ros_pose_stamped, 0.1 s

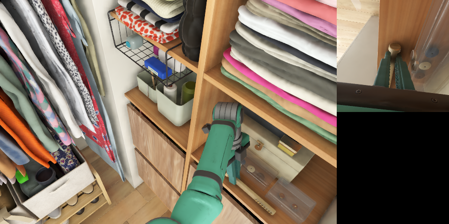R 739 -258 15, 0 -35 -94, 100 0 0, 11. Camera 312 -372 797, 45 48 -76, 74 -67 1
pose: {position: {x: 0.7390, y: -0.2579, z: 0.0155}, orientation: {x: 0.695, y: 0.697, z: -0.126, w: 0.123}}
gripper: {position: 0.0108}

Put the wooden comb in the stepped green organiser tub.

pose: {position: {x: 0.7390, y: -0.2579, z: 0.0209}, orientation: {x: 0.695, y: 0.697, z: -0.126, w: 0.123}}
gripper: {position: 0.0000}
